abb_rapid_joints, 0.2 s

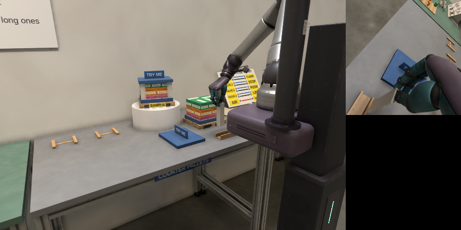R joints 59 38 44 110 12 54 -117, 412 -48 1004, 0 0 -100, 0 100 0, 0, tips 15 40 124, 24 54 126, 6 54 125, -10 42 56, -22 42 51. Torso joints 758. Base. Camera -390 695 1275, 82 -48 -29, -51 -86 -3
MoveAbsJ [58.8,37.9,44.1,109.8,11.9,54.5,-116.5], vmax, fine, tool0;
g_MoveTo 0.0;
Set_thumb [15.1,40.3,124.5];
Set_index [24.0,53.7,125.7];
Set_middle [6.0,53.8,125.2];
Set_ring [-10.4,41.9,55.8];
Set_little [-21.9,41.6,50.7];
Set_torso [758.0];
Set_base [0.0,0.0,0.0];

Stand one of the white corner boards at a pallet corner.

MoveAbsJ [53.0,42.7,42.8,100.2,11.0,57.8,-112.3], vmax, fine, tool0;
Set_thumb [16.3,52.3,120.4];
Set_index [22.7,48.2,123.5];
Set_middle [5.6,48.0,122.4];
Set_ring [-10.6,42.2,55.7];
Set_little [-21.4,41.6,50.5];
Set_base [0.0,-0.2,0.0];
